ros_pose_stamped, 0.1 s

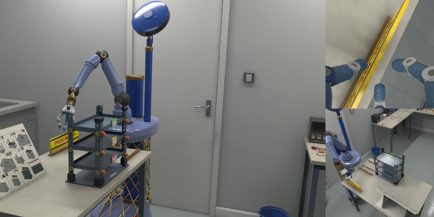R 403 -251 144, 47 1 -88, 3 -100 0, 42, tips 0 -29 146, 25 15 146, -25 15 147. Base. Camera 2270 1067 738, -93 -32 -20, -33 94 3
pose: {position: {x: 0.4026, y: -0.2509, z: 0.1441}, orientation: {x: -0.970, y: -0.012, z: -0.241, w: 0.004}}
gripper: {position: 0.0421}
thumb: {thumb_x: 0.0000, thumb_y: -0.0291, thumb_z: 0.1462}
index: {index_x: 0.0248, index_y: 0.0147, index_z: 0.1461}
middle: {middle_x: -0.0254, middle_y: 0.0146, middle_z: 0.1470}
base: {forward: 0.0000, left: 0.0000, turn_left: 0.000}

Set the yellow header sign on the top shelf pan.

pose: {position: {x: 0.4027, y: -0.2511, z: 0.1426}, orientation: {x: -0.970, y: -0.012, z: -0.241, w: 0.003}}
thumb: {thumb_x: 0.0000, thumb_y: -0.0295, thumb_z: 0.1460}
index: {index_x: 0.0240, index_y: 0.0144, index_z: 0.1461}
middle: {middle_x: -0.0253, middle_y: 0.0146, middle_z: 0.1470}
